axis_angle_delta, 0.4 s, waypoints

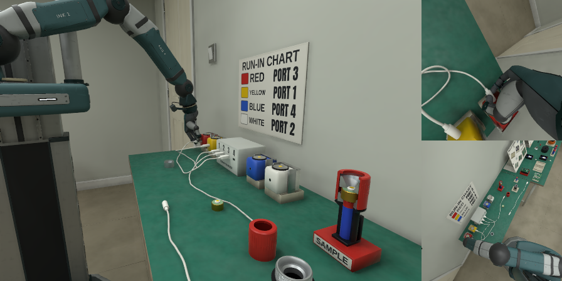R 21 608 844, 58 25 -78, -82 12 -56, 1, tips 20 35 107, 18 57 108, 6 45 62. Base. Camera 886 154 1060, -84 50 -21, 51 86 -1

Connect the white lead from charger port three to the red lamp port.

position: -0.1 -0.3 0.0; rotation: 0.91 0.41 -0.10 0.2; gripper: 0.0; thumb: 0.1 2.2 -1.4; index: 0.5 -2.1 -1.4; middle: 0.0 -0.1 0.1
base: 0.0 0.0 -0.1
